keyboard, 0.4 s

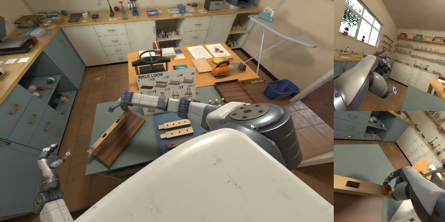R -289 655 464, -1 100 0, -67 -1 74, 2, tips 2 34 125, 29 59 125, 6 44 72, -10 41 65, -21 40 59. L -553 605 174, 12 31 94, 79 55 -28, 46, tips 15 -16 124, 20 -77 125, 4 -77 125, -13 -78 121, -28 -80 109. Base. Camera 1611, 0 83 56, 100 0 0

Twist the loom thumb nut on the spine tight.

R> x2 thumb 5 -1 -2 index -6 2 0 middle 0 1 1
